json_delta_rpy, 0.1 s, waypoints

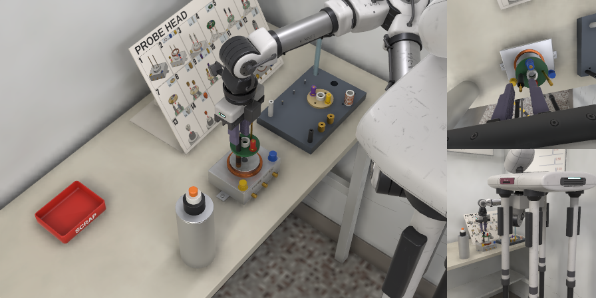R 596 64 169, 0 0 -100, 10 -99 0, 25. Base. Camera -97 766 1258, 48 -45 -76, -70 -72 -1

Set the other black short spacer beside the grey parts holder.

{"arm": {"position": {"x": 2.0, "y": 0.7, "z": -20.8}, "rotation": {"roll": 0.0, "pitch": 0.0, "yaw": 0.3}}, "base": {"forward": 0.5, "left": 0.4, "turn_left": 0.0}}
